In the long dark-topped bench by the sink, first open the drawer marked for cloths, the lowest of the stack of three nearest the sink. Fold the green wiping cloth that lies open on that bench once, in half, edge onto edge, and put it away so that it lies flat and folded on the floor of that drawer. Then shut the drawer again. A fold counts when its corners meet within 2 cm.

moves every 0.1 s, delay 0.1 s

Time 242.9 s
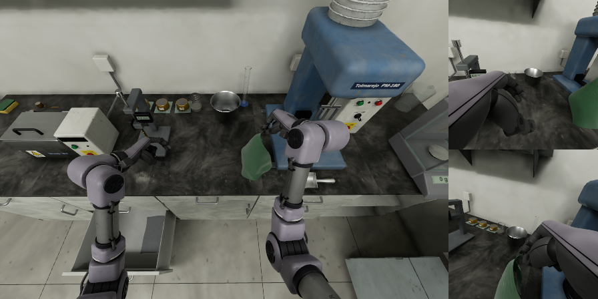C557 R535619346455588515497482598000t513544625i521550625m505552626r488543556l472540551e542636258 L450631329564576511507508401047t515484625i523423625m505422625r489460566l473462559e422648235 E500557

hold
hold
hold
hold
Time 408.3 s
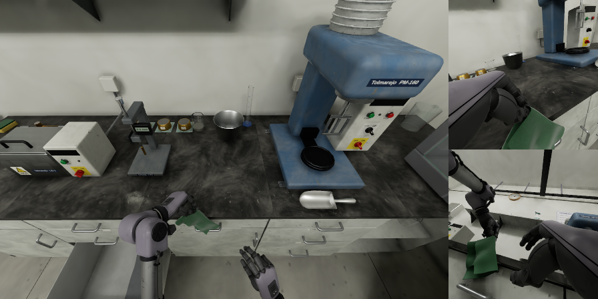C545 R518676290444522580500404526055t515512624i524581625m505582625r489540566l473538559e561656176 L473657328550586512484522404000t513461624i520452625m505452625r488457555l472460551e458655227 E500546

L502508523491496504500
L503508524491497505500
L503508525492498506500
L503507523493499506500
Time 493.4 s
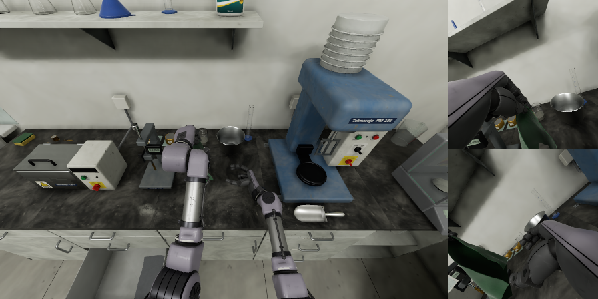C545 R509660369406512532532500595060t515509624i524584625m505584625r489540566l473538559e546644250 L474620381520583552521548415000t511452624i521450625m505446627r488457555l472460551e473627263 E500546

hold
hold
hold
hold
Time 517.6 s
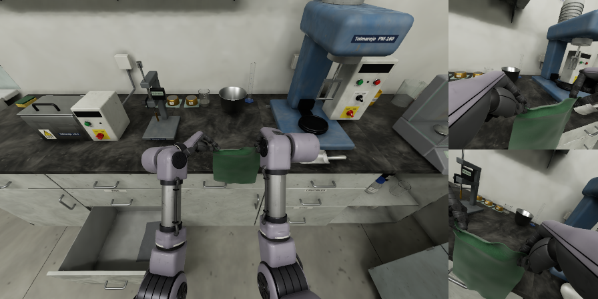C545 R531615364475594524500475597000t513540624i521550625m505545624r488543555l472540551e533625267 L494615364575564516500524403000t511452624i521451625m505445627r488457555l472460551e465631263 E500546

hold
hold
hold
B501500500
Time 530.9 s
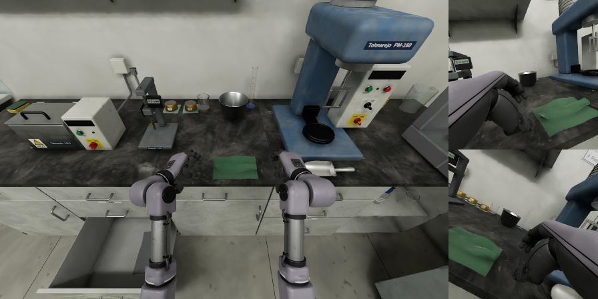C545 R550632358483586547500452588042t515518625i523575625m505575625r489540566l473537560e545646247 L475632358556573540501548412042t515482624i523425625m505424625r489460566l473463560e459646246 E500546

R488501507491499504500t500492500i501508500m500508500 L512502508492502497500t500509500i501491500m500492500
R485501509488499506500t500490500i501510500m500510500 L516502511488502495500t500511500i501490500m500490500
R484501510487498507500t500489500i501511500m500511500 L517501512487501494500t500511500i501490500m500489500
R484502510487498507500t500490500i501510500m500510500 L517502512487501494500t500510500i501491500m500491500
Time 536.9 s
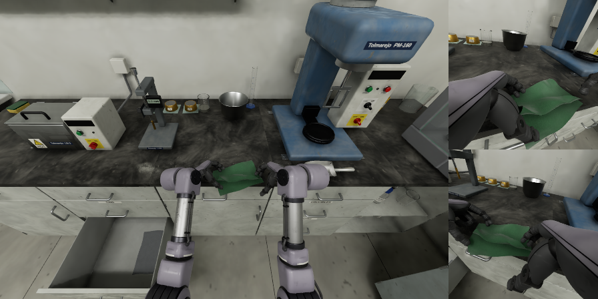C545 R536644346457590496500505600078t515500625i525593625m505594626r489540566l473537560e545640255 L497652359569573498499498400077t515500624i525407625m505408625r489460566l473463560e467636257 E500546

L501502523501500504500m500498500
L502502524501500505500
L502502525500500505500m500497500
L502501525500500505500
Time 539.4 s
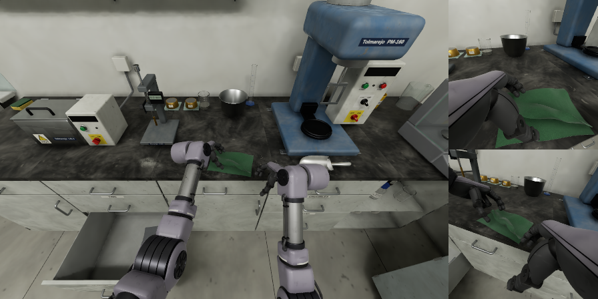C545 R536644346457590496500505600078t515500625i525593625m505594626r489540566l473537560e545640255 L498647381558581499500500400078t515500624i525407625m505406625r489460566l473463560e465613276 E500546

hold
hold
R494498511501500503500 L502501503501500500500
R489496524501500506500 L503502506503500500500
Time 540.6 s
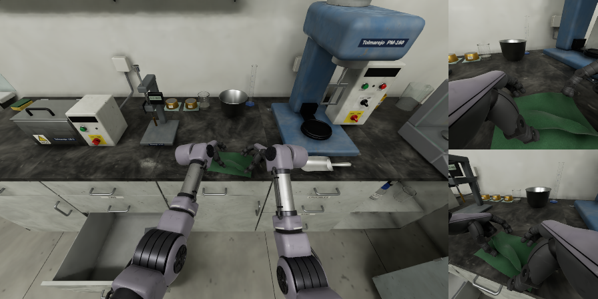C545 R522641372440580499500501600078t515501625i525593625m505594626r489540566l473537560e545625269 L500650385558581506499507400078t515500624i525407625m505406625r489460566l473463560e466609277 E500546

R486517507 L500506500
R492517504 L500506500
R497515501 L500506500
R499514498 L500505500
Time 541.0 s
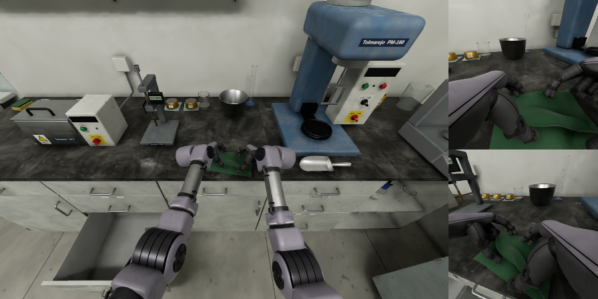C545 R516648376439579500500501600078t515501625i525593625m505594626r489540566l473537560e542623271 L500652385558581506499507400078t515500624i525407625m505406625r489460566l473463560e466609278 E500546

R499508492 L500503500
R498503486 L500502499
R498501482 Lt499499500
R498501481
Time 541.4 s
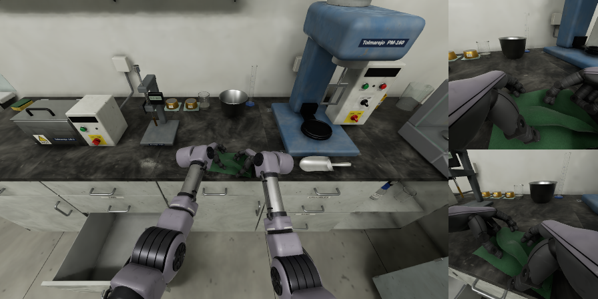C545 R515651373439579500500500600078t515501625i525593625m505594626r489540566l473537560e541626268 L500653386558581505499507400079t516500624i525407625m505406625r489460566l473463560e465608278 E500546

R497501482 Lt498499500
R497500481500500501500
R496500480500500502500 Lm500501500
R496500480500500503500 Lt498499500
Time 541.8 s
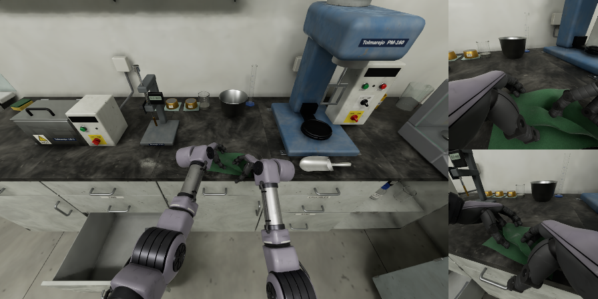C545 R514652366439579500500500600078t515501625i525593625m505594626r489540566l473537560e539633261 L500653385558581505499507400078t516500624i525407625m505406625r489460566l473463560e465608278 E500546

R496500480500499504500
R497498480500499504500
R501493483 Lt497499500
R506486486
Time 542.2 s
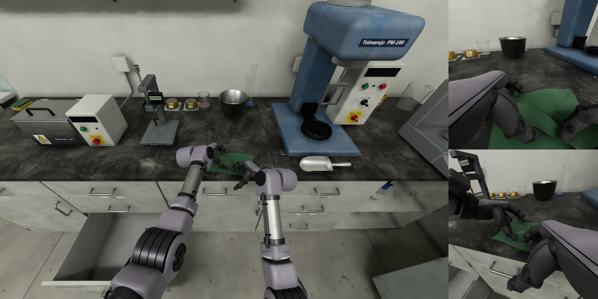C545 R513651357435576501500500600078t515501625i525593625m505594626r489540566l473537560e537639254 L500653385558581505499507400078t516500624i525407625m505407625r489460566l473463560e465608278 E500546

R510482489
R510483491
R506490495499500501500
R502496498
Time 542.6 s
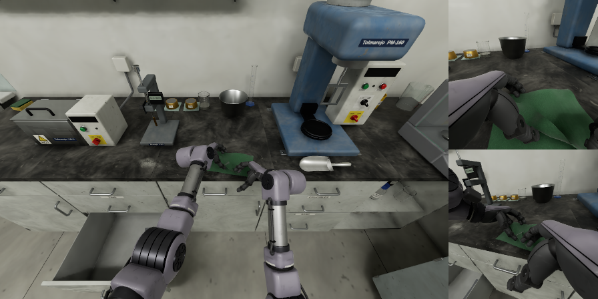C545 R515646352435576501500499600078t515501625i525593625m505594626r489540566l473537560e538641252 L500653385558581505499507400078t515500624i525407625m505407625r489460566l473463560e465608278 E500546

hold
hold
R499500501 L495491496
R498500503501500499500 L490479492
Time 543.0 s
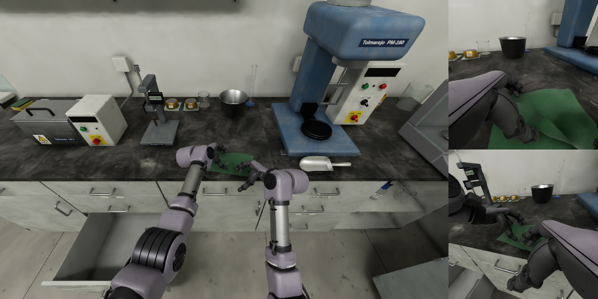C545 R516644351434575500500500600078t515501625i525593625m505594626r489540566l473537560e538641253 L500653385558581505500507400078t515500624i525407625m505407625r489460566l473463560e465608278 E500546

R497499503 L487473489501502502500t501500500
R497499504 L487474488501506504500
R497498504501500500500 L491484490502510506500
R497498504 L494492491502513507500
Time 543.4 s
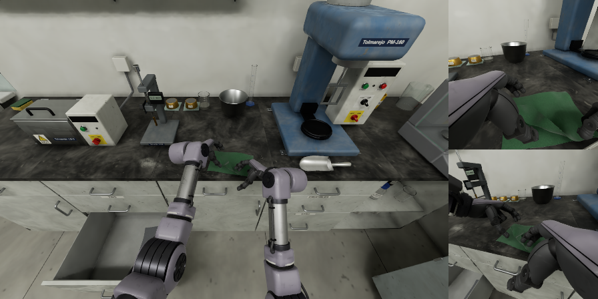C545 R516643352435576501500499600078t515501625i525593625m505594626r489540566l473537560e538640254 L495644381556583504496508400077t514499624i525407625m505407625r489460566l473463560e465615274 E500546

R497499504501500499500 L496497491501515508500
R497499504501500499500 L496498491501515509500
R497498505502500499500 L497498492502515509500
R497498505 L497498492502515509500
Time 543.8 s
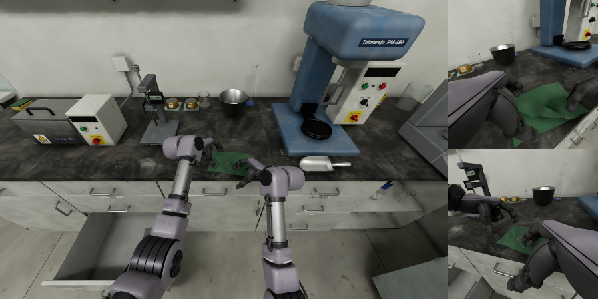C545 R514643354435576502500498600078t515501625i525593625m505594626r489540566l473537560e537639254 L493642377546589496475509403077t514499624i525407625m505407625r489460566l473463560e463614276 E500546

R497499504501500500500 L497498491501515509500
R497499504501500500500 L497498491501515509500
R497499504 L497498491501515509500
R497499504501500499500 L497498491502514508500
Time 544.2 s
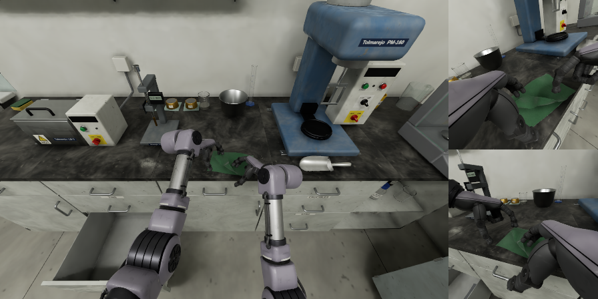C545 R513642356435576503500496600078t515501625i525593625m505594626r489540566l473537560e536638255 L491641373532594490454506412077t514499624i525407625m505407625r489460566l473463560e462610278 E500546

R497499504 L496498491502514508500
R497498504501500499500 L497499491501515509500
R497498504 L497498491501515509500
R497498505502500500500 L497498491502515509500
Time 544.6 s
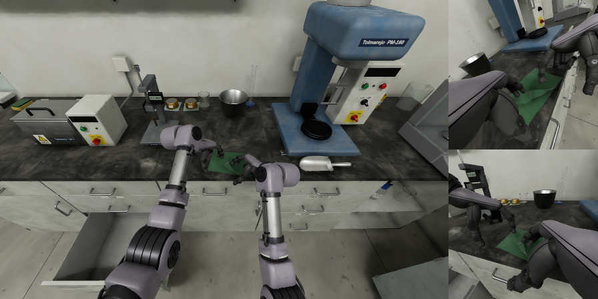C545 R512642358436577504500495600078t515501625i525593625m505594626r489540566l473537560e535636257 L489641369518597487436502423077t514499624i525407625m505407625r489460566l473463560e462607279 E500546

R497499504 L497499490502515509500
R497500503501500499500 L498498490501515509500
R498499504 L498498491501514509500
R498498504501500500500 L497498491502514509500
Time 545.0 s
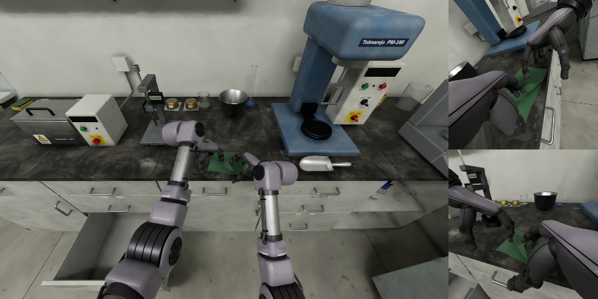C545 R511641360437577505500493600078t515501625i525593625m505594626r489540566l473537560e534635257 L487640365502599487421494439077t514499624i525407625m505407625r489460566l473463560e464605280 E500546

R498499503501500500500 L497499490502515509500
R498500502 L497499490501515508500
R498499502 L497499491501512507500
R499499502501500500500 L498499494501509506500
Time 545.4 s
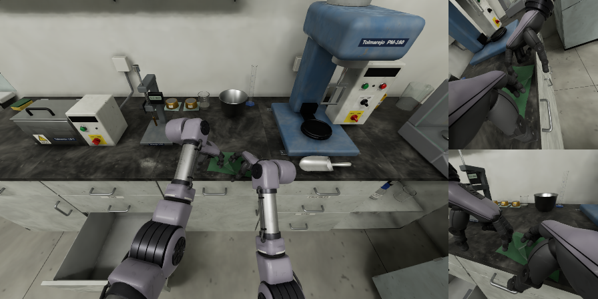C545 R510641361437578506500492600078t515501625i525593625m505594626r489540566l473537560e534635258 L485639362488599491411485457077t514499624i525407625m505407625r489460566l473463560e466603280 E500546

R499500501 L499500496500505504500
hold
hold
L500500501500500500500
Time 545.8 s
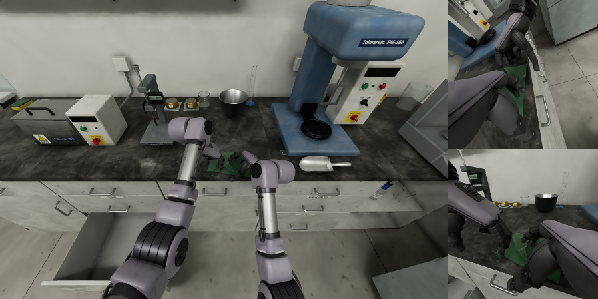C545 R509641361437578507500491600078t515501625i525593625m505594626r489540566l473537560e533634258 L485639360481598493409480464077t514499624i525407625m505407625r489460566l473463560e467603280 E500546

hold
L500500500
B501499500
B506493500
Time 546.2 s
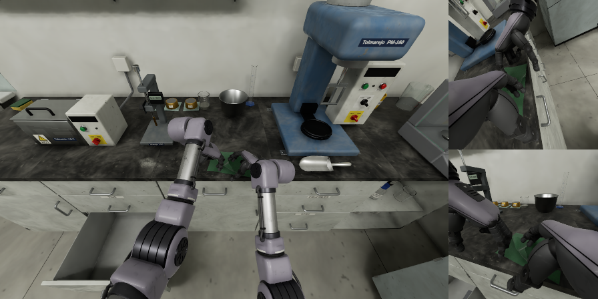C545 R509641361437578507500491600078t515501625i525593625m505594626r489540566l473537560e533634258 L485639360481598493409480464077t514499624i525407625m505407625r489460566l473463560e467603280 E500546

B515481499
B525469498
B531461498
R504498503 B531461498
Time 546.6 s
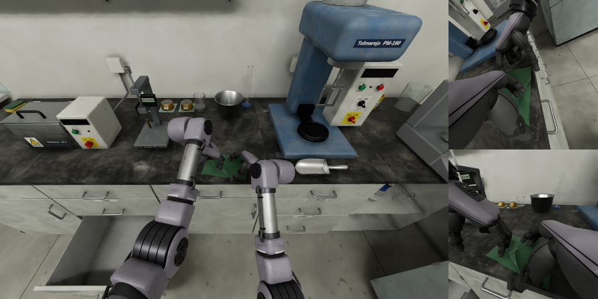C545 R509641361437577507500491600078t515501625i525593625m505594626r489540566l473537560e531634257 L484639360481598493409480464077t514499624i525407625m505407625r489460566l473463560e465603278 E500546

B525468498
B515480499
hold
hold
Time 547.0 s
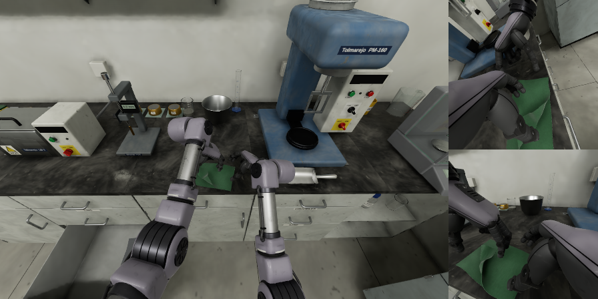C545 R510640362437578507500491600078t515501625i525593625m505594626r489540566l473537560e533634258 L485639360481598493409480464077t514499624i525407625m505407625r489460566l473463560e466603279 E500546

hold
hold
hold
hold
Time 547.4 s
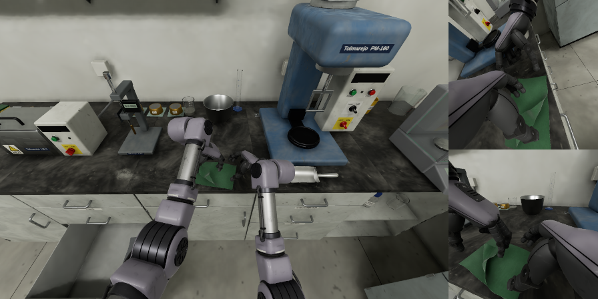C545 R509641362437578507500491600078t515501625i525593625m505594626r489540566l473537560e534634258 L484639360481598493409480464077t514499624i525407625m505407625r489460566l473463560e467603280 E500546

hold
hold
hold
R499509500 L500508498
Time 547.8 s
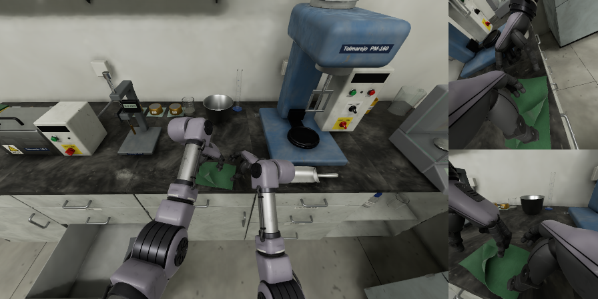C545 R509641362437578507500491600078t515501625i525593625m505594626r489540566l473537560e534634258 L485639360481598493409480464077t514499624i525407625m505407625r489460566l473463560e467603280 E500546

R497518499499500500500 L499516495
R497522498 L498520494499500500500
R497520499499500500500 L499517495
R499516500 L499514498
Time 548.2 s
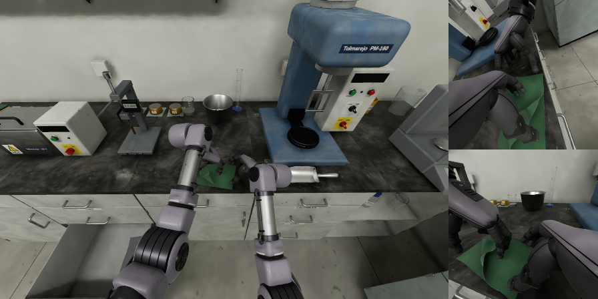C545 R508646361437578506500492600078t515501625i525593625m505594626r489540566l473537560e533636257 L484644358481598493409480464077t514499624i525407625m505407625r489460566l473463560e467607278 E500546

R499513500 L500510500
R500510500 L499509500
R500508500 L498508500
R500505500 L492505499
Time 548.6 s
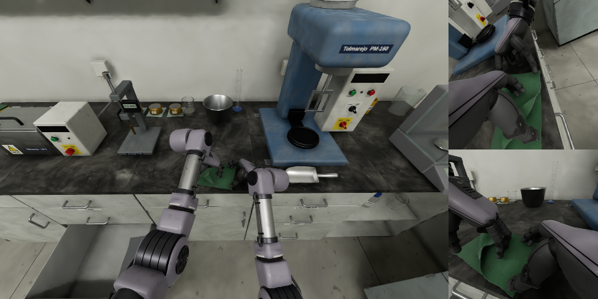C545 R508653361437578505500493600078t515501625i525593625m505594626r489540566l473537560e534637256 L484650358481598493409480464077t514499624i525407625m505407625r489460566l473463560e467609277 E500546

L486501499
L482500498
L482501498
Rt499500500 L482501498
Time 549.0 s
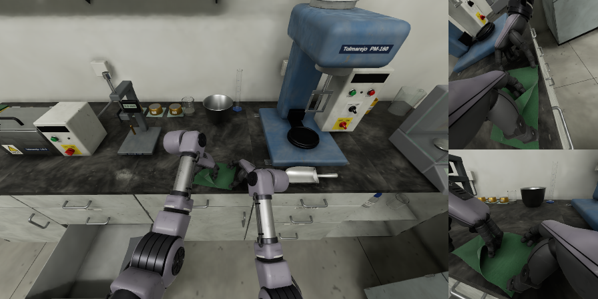C545 R508653361437578506500492600078t516500625i525593625m505594625r489540566l473537560e534637255 L478651357481598493409480464077t514499624i525407625m505407625r489460566l473463560e464611277 E500546

Rm500499500 L481500498
L480499498
Rt498500499 L480500497
L481500497
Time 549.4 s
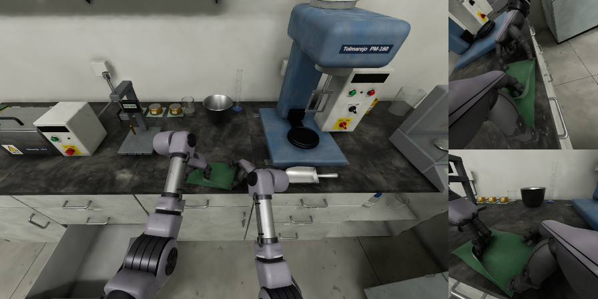C545 R508653361437578506500492600078t516500625i525593625m505593625r489540566l473537560e534637255 L470651357481598493409480464077t514499624i525407625m505407625r489460566l473463560e460614276 E500546

L479501497
L479500498
L479500498
L479500498
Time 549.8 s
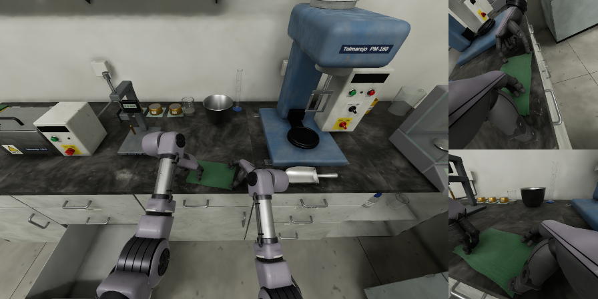C545 R508653361437578506500492600078t515501624i525593625m505593625r489540566l473537560e534637255 L462651356481598493409480464077t514499624i525407625m505407625r489460566l473463560e455616276 E500546

Rt498499501 L479501497
L480500497
L479497497
R500502499 L481491497
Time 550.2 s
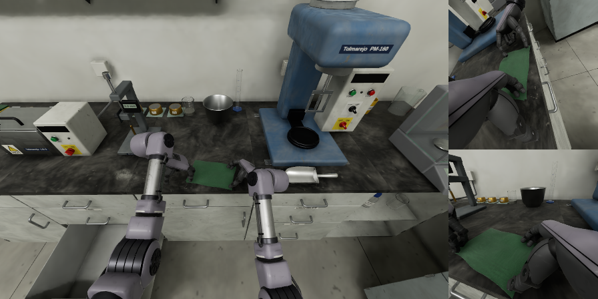C545 R508653361437578506500493600078t515500625i525593625m505593625r489540566l473537560e534637255 L453650355481598493409480464077t514499624i525407625m505407625r489460566l473463560e449617276 E500546

L482486496
Rt499501500i500498500m500498500 L485482497
Rt500506501i500496501m500496500r500500498l500501498 L486483497
Rt500510501i500494501m500494500r500500497l500500497 L492489498
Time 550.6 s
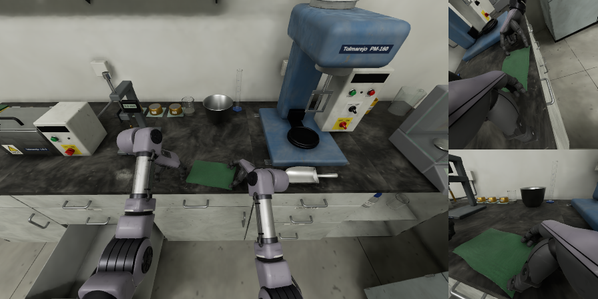C545 R508653361437578506500493600076t515501625i525592625m505592625r489540566l473537560e534637255 L446644353481598493409480464077t514499624i525407625m505407625r489460566l473463560e444617276 E500546

Rt500508500r500500497
Rt499504500i500498500m500498500r500500497l500500498
Rt499500499m500499500r500500497l500500498
Rt499499499i500499499m500498500r500500497l500500498
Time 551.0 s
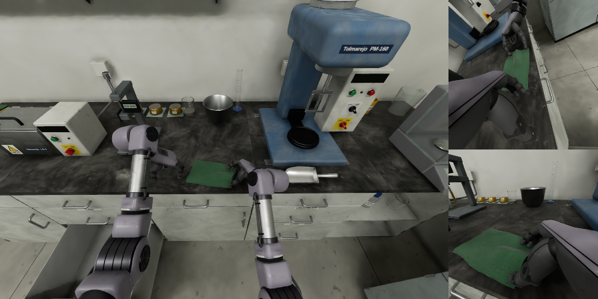C545 R508653361437578506500492600064t516509626i524587626m505588625r489540562l473538556e534637255 L444643353481598493409480464077t514499624i525407625m505407625r489460566l473463560e443616277 E500546

R500500499t499498499i500500499m500499500r500501498l500501498 L502500501t501498500i500502500m500502500
R500492499t499499500i500499500m500497500r500501500l500501499 L514500505t501495500i499505500m500506500
R501484499t499500500i500498500l500501501 L526499510t500492500i499509500m500509500
R505476498r500500502l500500502 L536498514t500490500i499510500m500506500
